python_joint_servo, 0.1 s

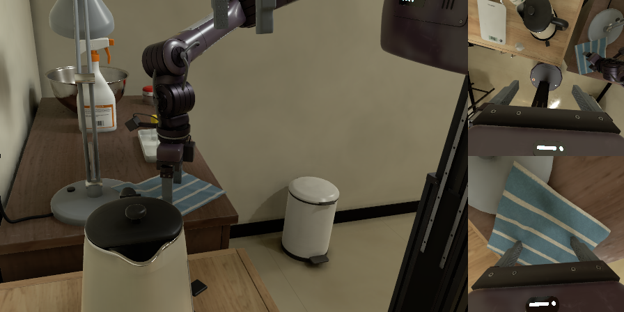R joints 60 37 -85 73 -69 -19 143, 506 -220 13, 1 0 -100, -37 -93 0, 99. L joints 149 -3 -138 95 -40 60 -166, 461 19 396, -8 7 -99, 16 -98 -9, 110. Torso joints 869. Camera 654 553 453, -32 -86 -41, -95 32 7
right.servo_j([1.050, 0.644, -1.483, 1.270, -1.207, -0.328, 2.494])
right.gripper.move(0.099)
left.servo_j([2.604, -0.044, -2.402, 1.662, -0.701, 1.045, -2.895])
left.gripper.move(0.110)
torso.move(0.869)

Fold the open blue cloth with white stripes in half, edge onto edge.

right.servo_j([1.044, 0.689, -1.509, 1.341, -1.194, -0.323, 2.368])
left.servo_j([2.606, -0.044, -2.401, 1.663, -0.702, 1.046, -2.895])
